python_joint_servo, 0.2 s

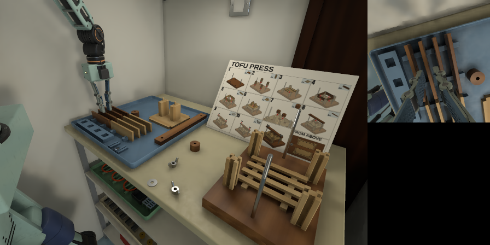R joints -65 40 -11 103 11 37 116, 302 413 76, 0 0 -100, 93 37 1, 19. Torso joints 405. Base. Camera 232 -384 382, 45 77 -46, 87 -49 2
arm.servo_j([-1.136, 0.701, -0.190, 1.806, 0.200, 0.647, 2.026])
arm.gripper.move(0.019)
torso.move(0.405)
base.move(0.000, 0.000, 0.000)

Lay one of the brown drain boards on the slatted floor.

arm.servo_j([-1.134, 0.724, -0.187, 1.800, 0.203, 0.640, 2.025])
